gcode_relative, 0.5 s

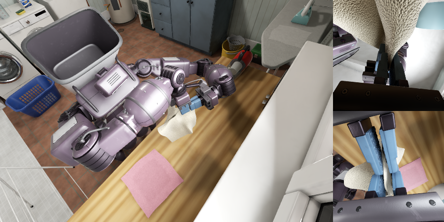R 632 108 245, 24 2 -97, 87 -44 21, 15. L 649 141 250, -41 -90 -13, 88 -43 19, 8. Camera 879 -204 820, -43 37 -82, 76 64 -11

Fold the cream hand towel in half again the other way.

T1 G91 G1 X-1.6 Y-3.7 Z-0.3 A0.0 B0.0 C0.0 S14.8
T2 G91 G1 X0.0 Y0.0 Z0.0 A0.0 B0.0 C0.0 S6.0
